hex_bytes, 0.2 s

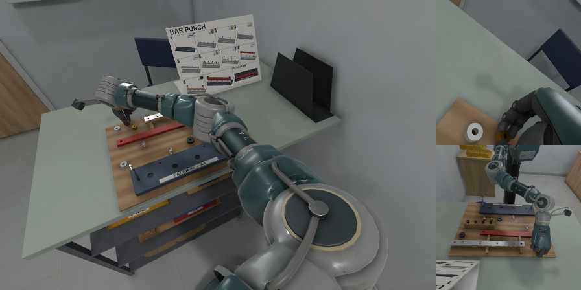R -363 517 566, 0 100 0, -40 0 92, 8, tips 15 36 123, 24 59 125, 6 59 125, -9 40 61, -21 40 55. Base. Camera 1347, 0 76 65, 100 0 0

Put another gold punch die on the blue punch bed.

8077FE784800800800FFF8028158008008008008008008007F47FF7E97FD8027ED800800800
